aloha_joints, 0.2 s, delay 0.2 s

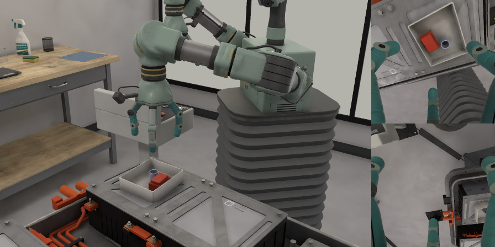R joints 128 12 -88 93 -93 120 133, 383 9 357, 0 0 -100, 0 100 0, 142, tips 0 -82 147, 71 41 147, -71 41 147. L joints 126 57 -112 82 -118 127 -63, 492 436 267, 1 0 -100, 77 -64 1, 106, tips 0 61 147, 52 -30 147, -52 -31 147. Torso joints 397. Camera 566 1371 681, -15 -91 -38, -99 16 0
[2.206, 1.003, -1.952, 1.424, -2.056, 2.211, -1.091, 0.74, 0.000, 0.061, 0.147, 0.052, -0.030, 0.147, -0.052, -0.031, 0.147, 2.233, 0.208, -1.535, 1.623, -1.624, 2.092, 2.327, 1.00, 0.000, -0.082, 0.147, 0.071, 0.041, 0.147, -0.071, 0.041, 0.147, 0.397]

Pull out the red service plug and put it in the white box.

[2.295, 0.975, -2.003, 1.361, -2.070, 2.295, -1.190, 0.86, 0.000, 0.072, 0.147, 0.062, -0.036, 0.147, -0.062, -0.036, 0.147, 2.233, 0.208, -1.535, 1.623, -1.624, 2.092, 2.327, 1.00, 0.000, -0.082, 0.147, 0.071, 0.041, 0.147, -0.071, 0.041, 0.147, 0.397]
